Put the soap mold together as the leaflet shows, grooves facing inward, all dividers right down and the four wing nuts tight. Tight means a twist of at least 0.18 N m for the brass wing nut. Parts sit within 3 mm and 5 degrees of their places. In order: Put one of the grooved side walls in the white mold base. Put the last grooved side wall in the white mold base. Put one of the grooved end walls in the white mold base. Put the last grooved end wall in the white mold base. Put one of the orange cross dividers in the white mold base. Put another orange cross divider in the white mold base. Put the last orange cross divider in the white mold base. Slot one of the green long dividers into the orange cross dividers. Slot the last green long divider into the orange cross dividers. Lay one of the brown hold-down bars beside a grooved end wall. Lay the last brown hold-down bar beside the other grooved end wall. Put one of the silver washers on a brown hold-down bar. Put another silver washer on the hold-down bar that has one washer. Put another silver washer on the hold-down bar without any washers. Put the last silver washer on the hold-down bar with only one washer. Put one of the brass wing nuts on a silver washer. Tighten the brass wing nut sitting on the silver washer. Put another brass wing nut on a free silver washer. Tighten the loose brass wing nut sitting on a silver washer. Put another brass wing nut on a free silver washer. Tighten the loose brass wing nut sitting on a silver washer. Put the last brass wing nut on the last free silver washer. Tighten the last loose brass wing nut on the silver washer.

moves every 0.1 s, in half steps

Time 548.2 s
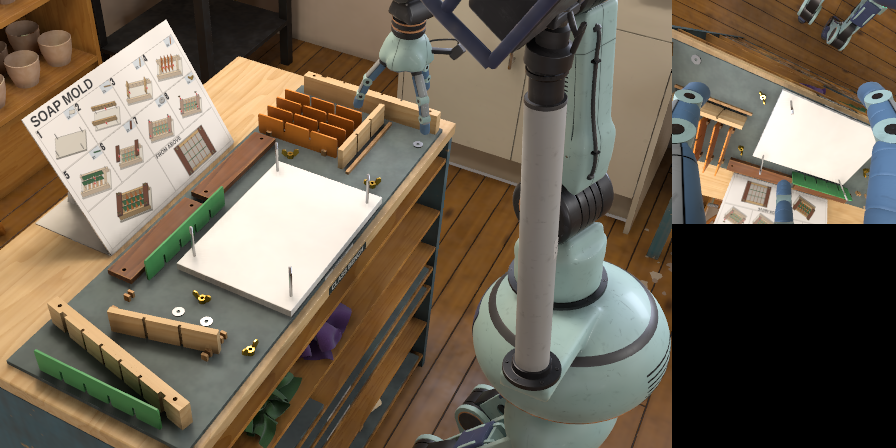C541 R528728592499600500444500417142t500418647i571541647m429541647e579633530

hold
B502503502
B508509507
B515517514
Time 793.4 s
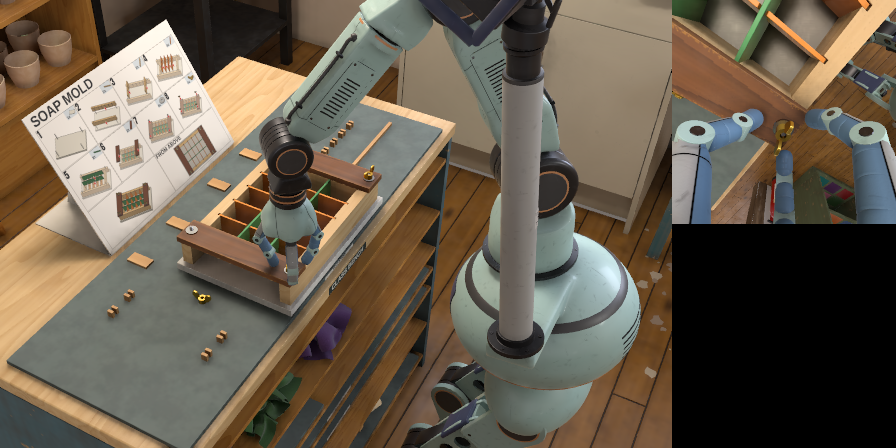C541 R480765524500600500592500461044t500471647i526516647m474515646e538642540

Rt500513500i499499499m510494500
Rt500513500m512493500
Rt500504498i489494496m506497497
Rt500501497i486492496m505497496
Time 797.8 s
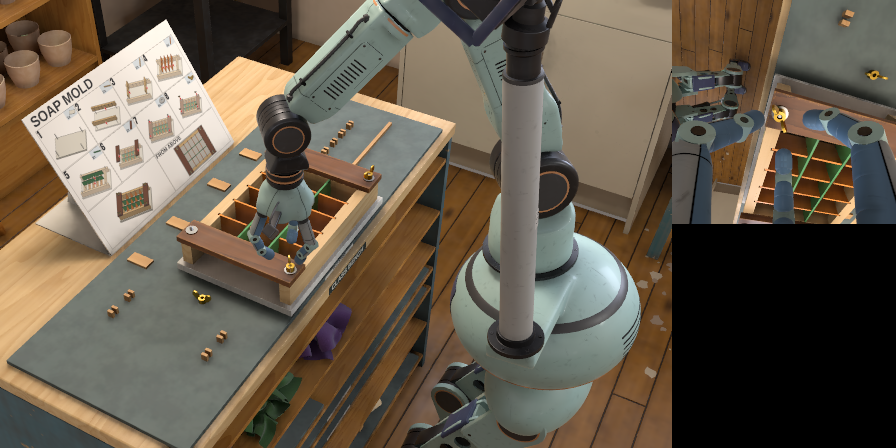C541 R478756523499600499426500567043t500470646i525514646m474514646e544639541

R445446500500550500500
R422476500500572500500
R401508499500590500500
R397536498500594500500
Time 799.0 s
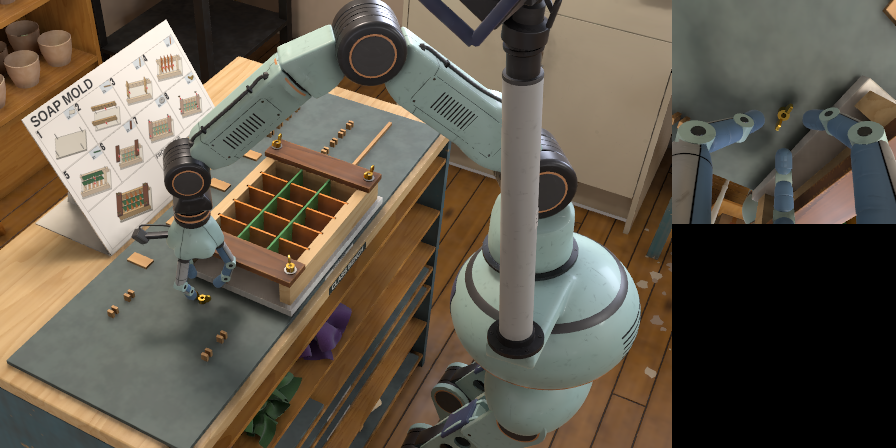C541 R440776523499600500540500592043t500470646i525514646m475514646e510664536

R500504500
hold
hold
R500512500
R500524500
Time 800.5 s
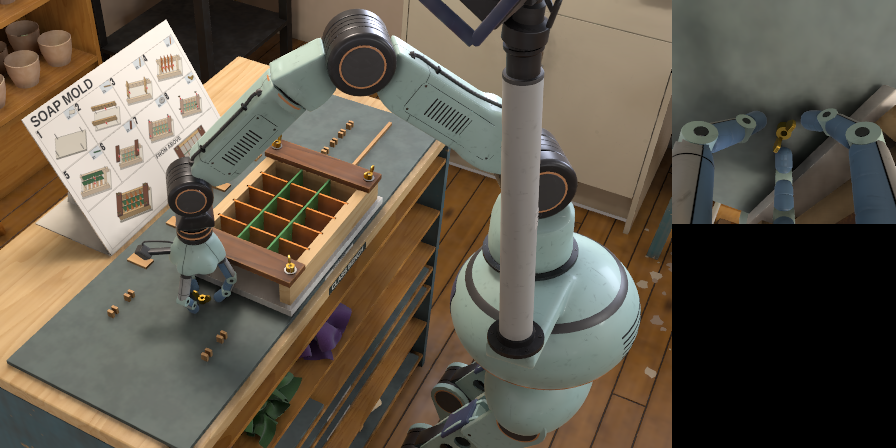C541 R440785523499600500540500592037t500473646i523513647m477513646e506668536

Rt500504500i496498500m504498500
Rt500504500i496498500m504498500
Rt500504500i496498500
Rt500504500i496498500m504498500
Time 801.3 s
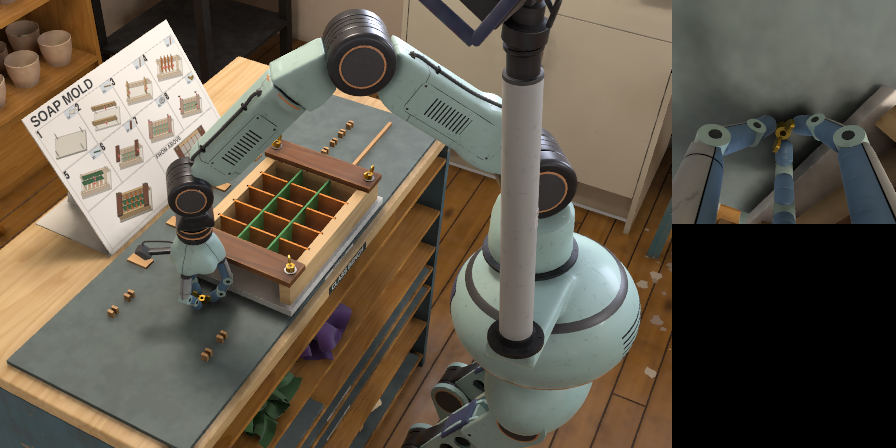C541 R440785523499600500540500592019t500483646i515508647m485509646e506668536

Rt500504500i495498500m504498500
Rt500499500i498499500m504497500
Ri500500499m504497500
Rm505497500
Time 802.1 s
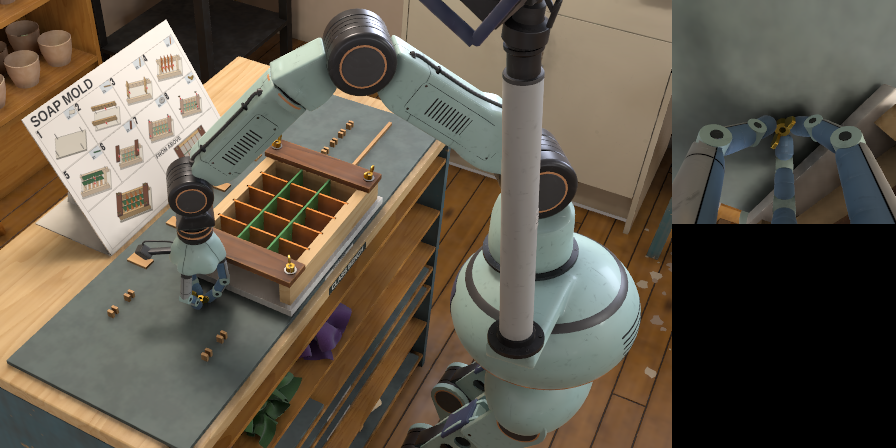C541 R440785523499600500540500592011t500483647i512507646m491505646e506668536

R500488500
R500478500t500503499i495497498m503498498
R500470500m503498499
R500466500
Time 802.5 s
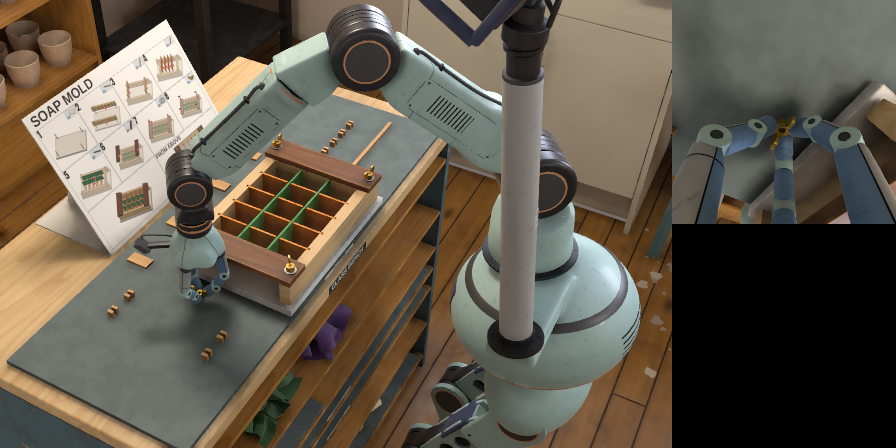C541 R440781523498600500540500592010t500483646i511507646m492505646e508666536

R500470500i496497498
R500482500
R500494500
hold
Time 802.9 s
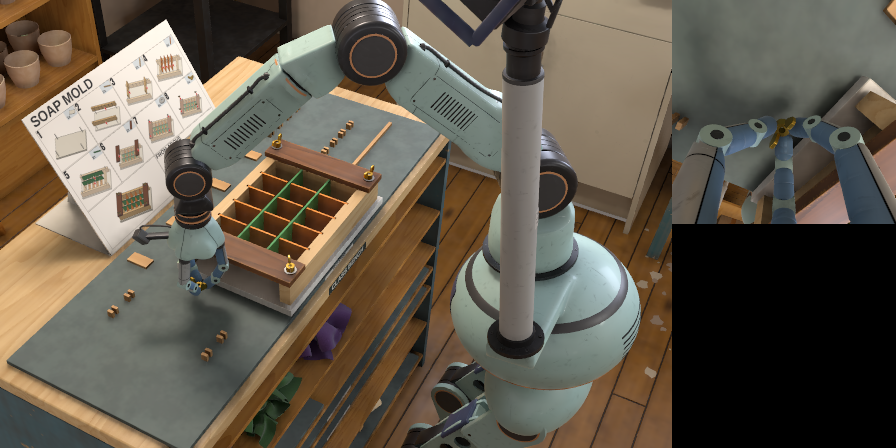C541 R440776523499600500540500592010t500483646i511507646m491505646e510664536

hold
R499484502500492500500
R499468504500480500500
R497454509503452499500
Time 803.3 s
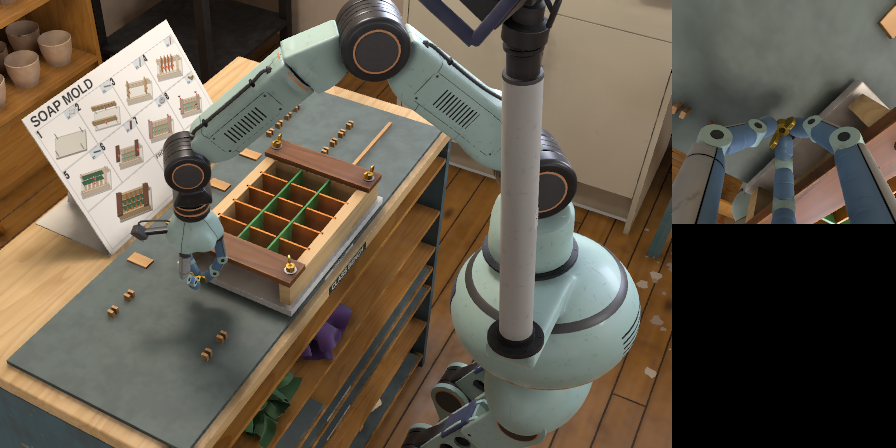C541 R440773524498600500533500594010t500483646i511507646m491505646e511662536

R495450513503424499500
R497454516501410498500
R495458520501402498500t500505498i495496498m505498498
R495464520501400498500i494495497
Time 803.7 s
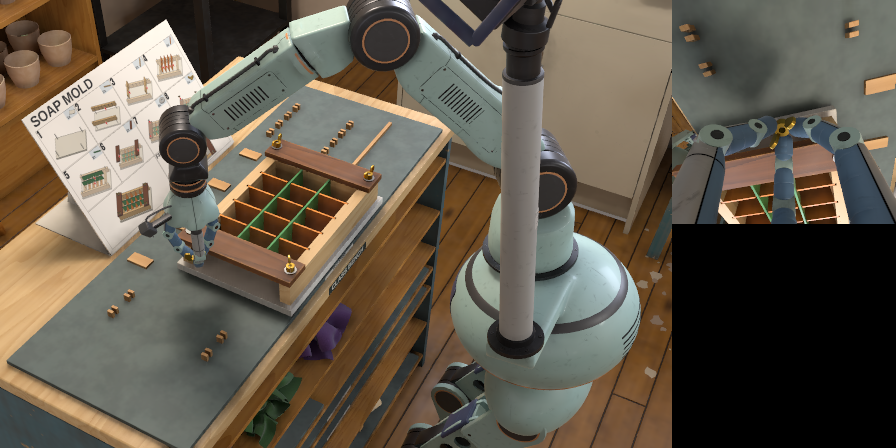C541 R439762528499600501460499592010t500484646i511507646m492505646e514659538

R494468517501400498500t500506497m506498497
R494474517501400496500
R493476519503400497500
R495478520501400498500t500505498m505497497
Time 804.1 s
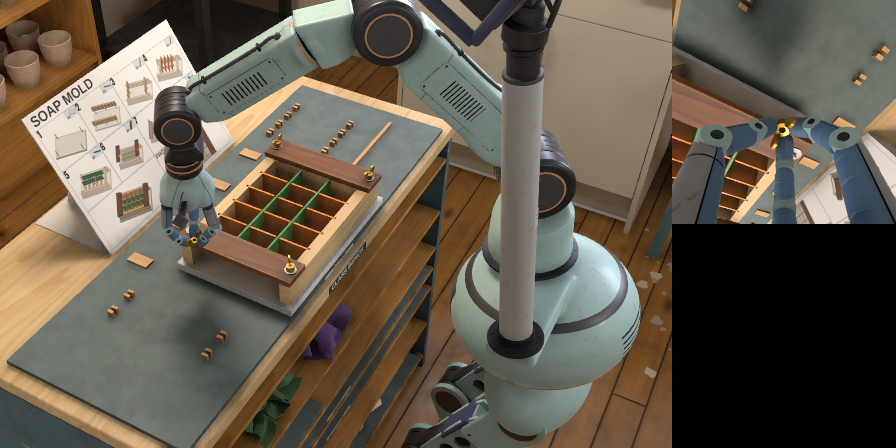C541 R437756532499600502408499539010t500484646i511507646m492505646e516658540

R496480518501400498500
R496482518501400498500
R494482517501400496500
R493484519501400496500
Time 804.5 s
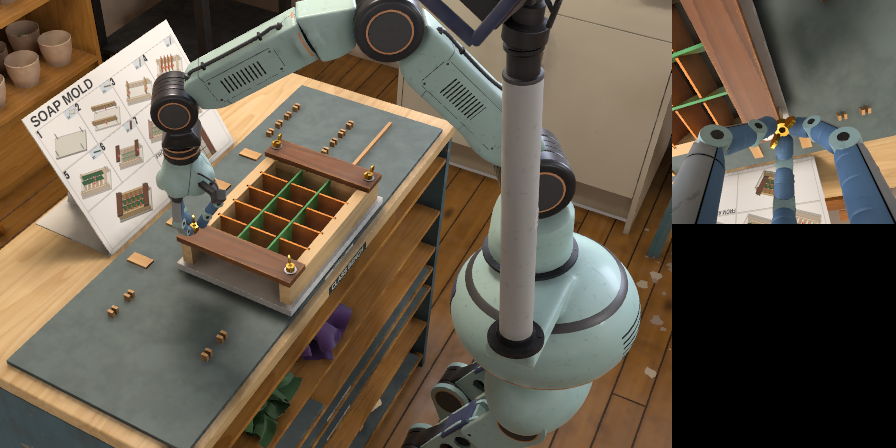C541 R436752536500600502406501465010t500484646i511507646m492505646e516657541

R495488520501402498500
R496490518501400498500i493495496m504498498
R496492518501400496500
R496494518501400496500
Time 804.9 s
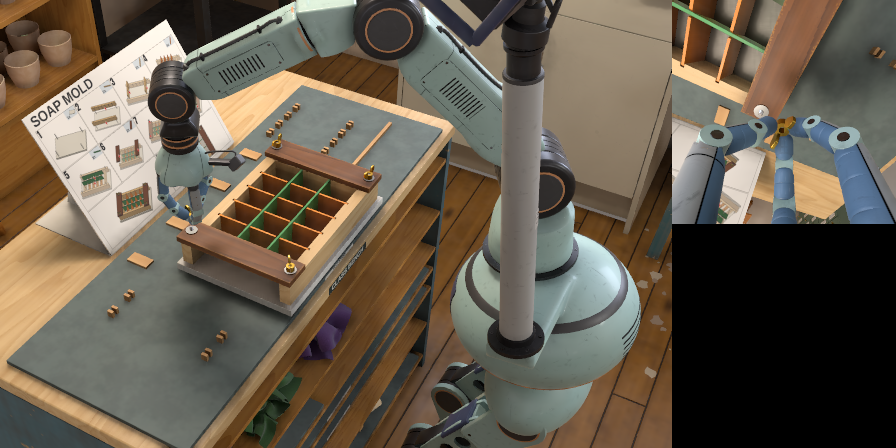C541 R436750540500600503456502410010t500484646i511507646m492505646e516657543

R495496520501400496500
R495500520499400496500
R496506518499400496500
R494514517499400497500
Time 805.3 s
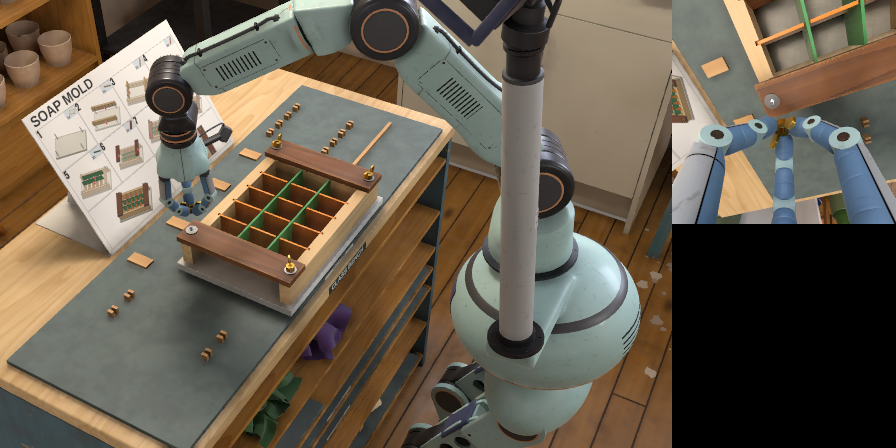C541 R435750544501600503530502405010t500484646i511507646m492505646e515658544

R494522517501404498500
R497532516501420498500
R498538512501440498500
R498536506501464498500
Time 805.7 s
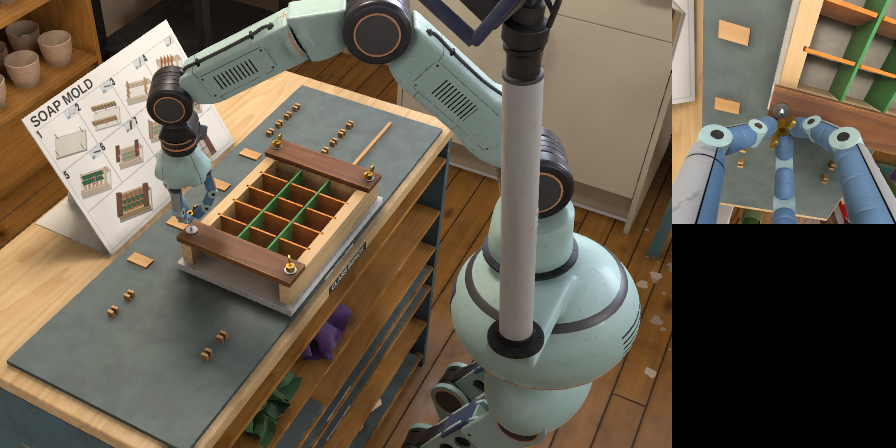C541 R434757547501600503575502434010t500484646i511507646m492505646e513660545

R499528502500484500500
R500518500500494500500
R500510500
hold
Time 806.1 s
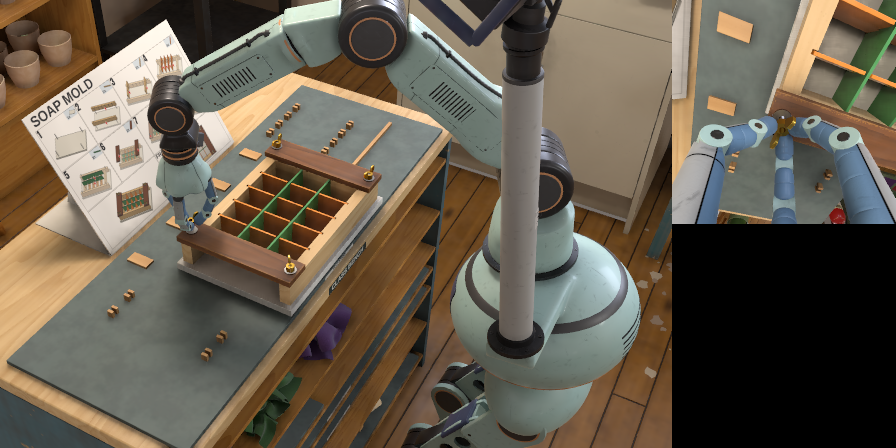C541 R434761547501600504578502437010t500484646i511507646m492505646e511662546

hold
hold
R500504500
R500508500
R500510500
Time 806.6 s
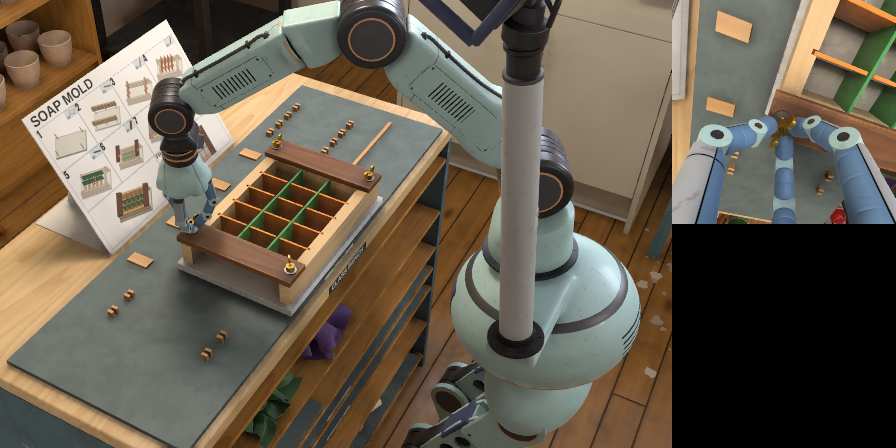C541 R434762547501600504578502437010t500484646i511507646m492505646e511662546

R500508500
R500506500
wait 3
Rt500503499i497497498m502499499
Rt500501500i499500500m501500500
Rt500498500i502501500m498501500
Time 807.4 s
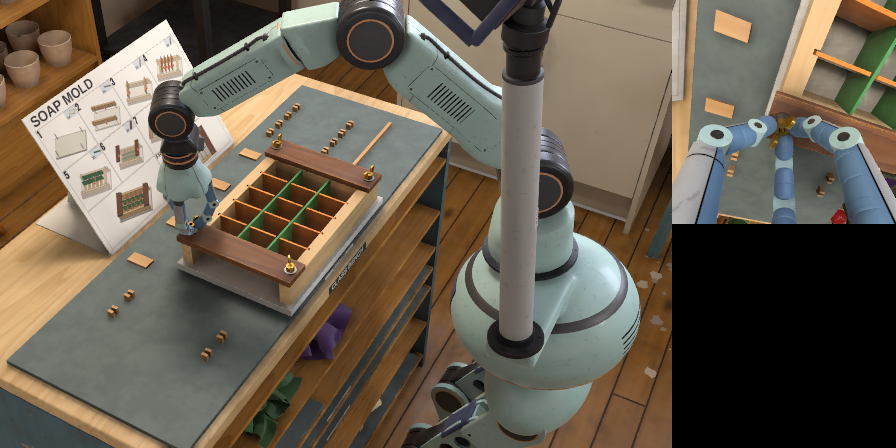C541 R433763547501600504578502437011t500483647i512507647m491505647e511663546

Rt500496500i504502500m496502500
Rt500489500i510506500m487508500
Rt500484500i515508500m482510500
Rt500490500m486508500
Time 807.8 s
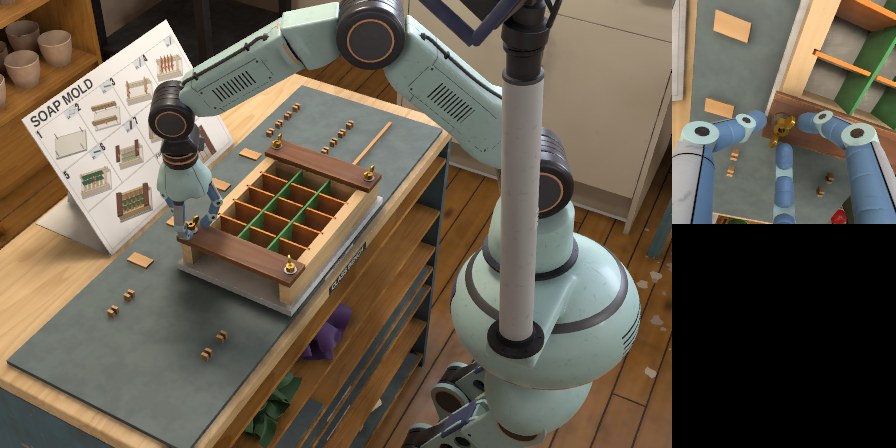C541 R434763547501600504578502437039t500469647i523513646m478513646e511663546

Ri507504500
hold
hold
R503496499498500499500
R507492498497500501500
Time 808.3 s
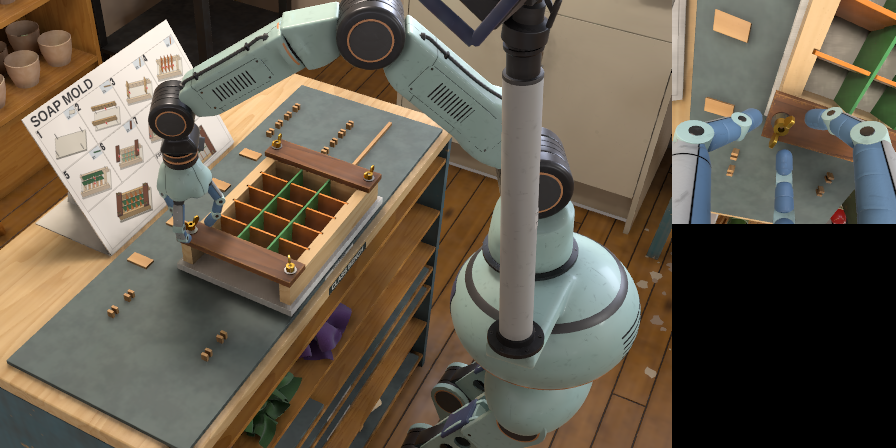C541 R434763547501600503578501437047t500468647i527516646m473516646e511663546

R511490498497500501500
R513492498496500501500
R518496502
R526500509
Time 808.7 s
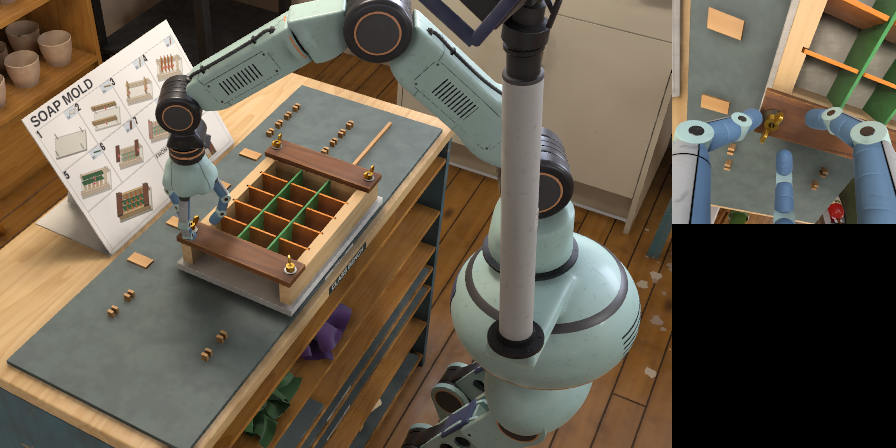C541 R437762547500600501578500437047t500468647i527516646m473516646e514660546

R532500507
R534500495
R526500480
R516500467
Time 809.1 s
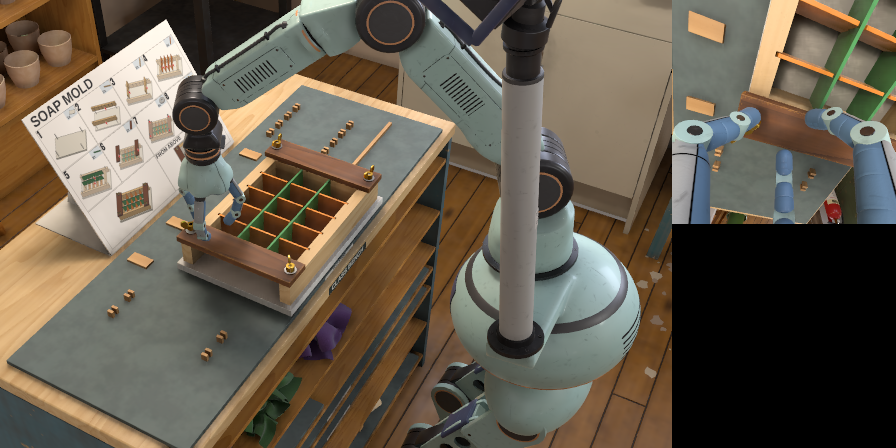C541 R443762546500600501578501437048t500466647i527516646m473516646e518656546

R503500463t500503499
R489500466t500504499
R474500476t500504499
R464500487t500503499
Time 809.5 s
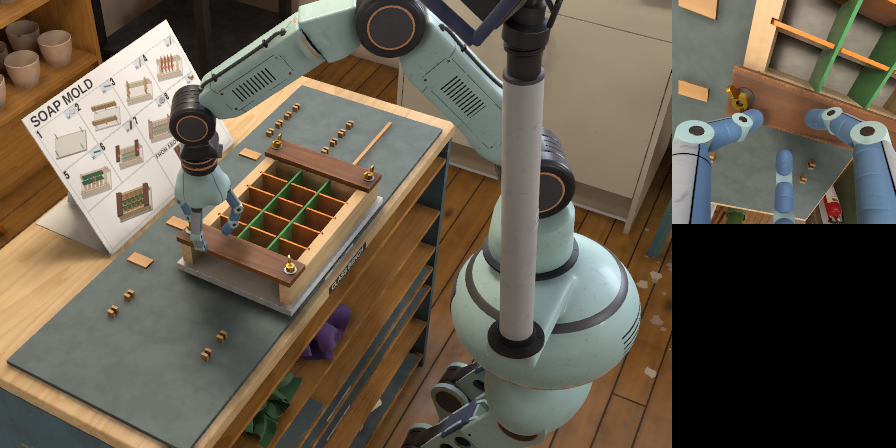C541 R442761539500600501577500437046t500470646i527516646m473516646e516657543

R463502504
R468502518t500498500
R481502529t500496501
R496500537t500495502
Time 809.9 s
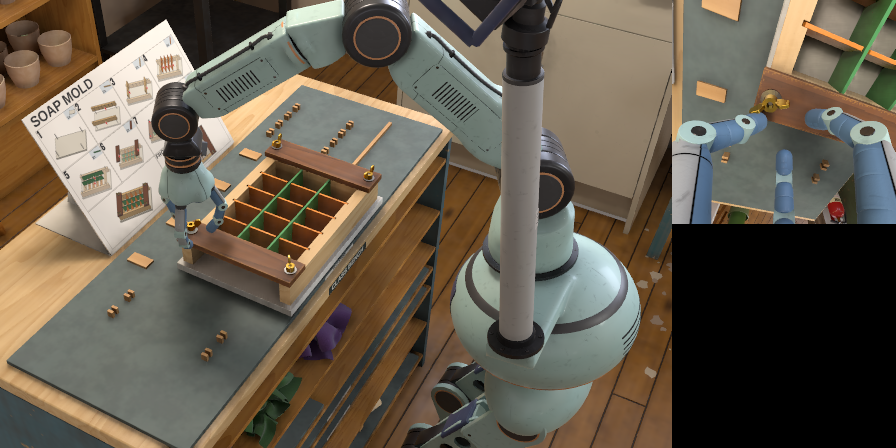C541 R435762542500600501578500437044t500473645i527516646m473516646e512661544

R509500535t500494502
R524500528t500495502
R533502514t500496501
R536500500
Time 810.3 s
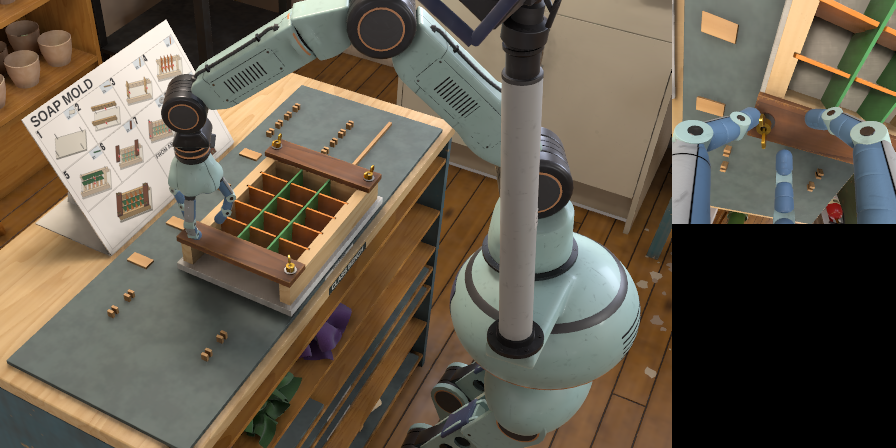C541 R439762547500600500578500437049t500465647i527516646m473516646e515658547

R532500486t500501500
R523500472t500503499
R508500465t500505499
R492500463t500506499
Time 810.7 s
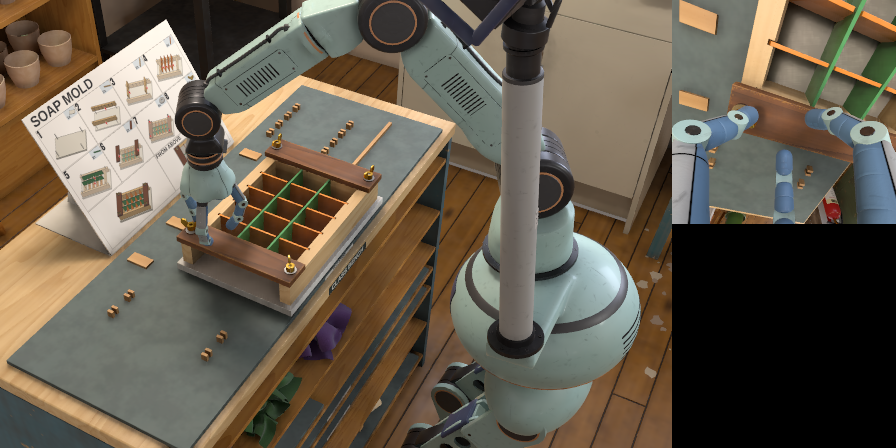C541 R444762543500600501578501437050t500464648i527516646m473516646e518655545

R478500471t500506499
R468500482t500504499
R463502497
R466502513
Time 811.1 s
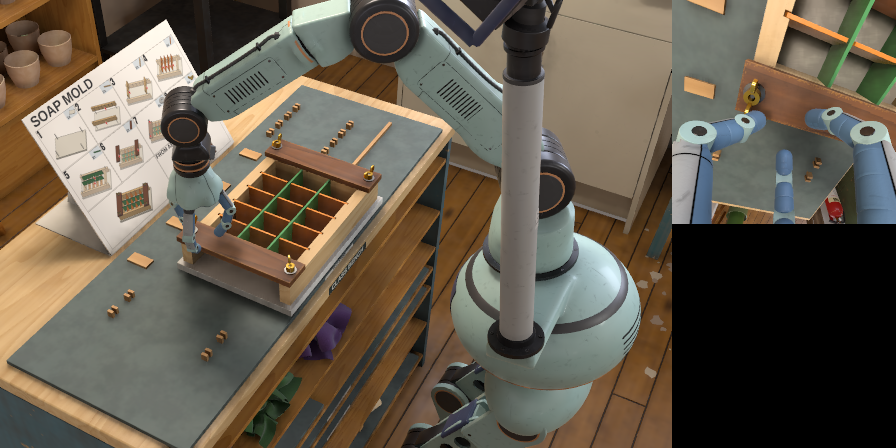C541 R438762539500600501578500437044t500472646i527516646m473516646e514659543

R476502526
R490500535t500496501
R504500535t500495501
R518500532t500494501
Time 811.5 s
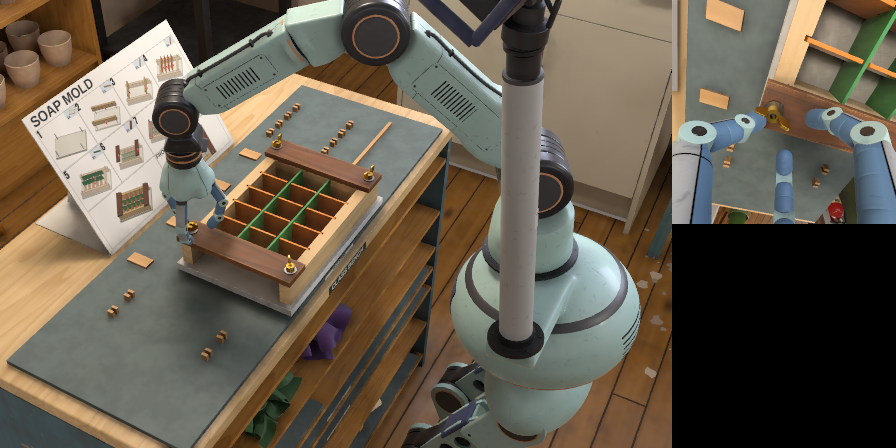C541 R435762545500600500578500437045t500471646i527516646m473516646e513661546

R531502519t500495501
R537500504
R533500490
R525500477t500502500
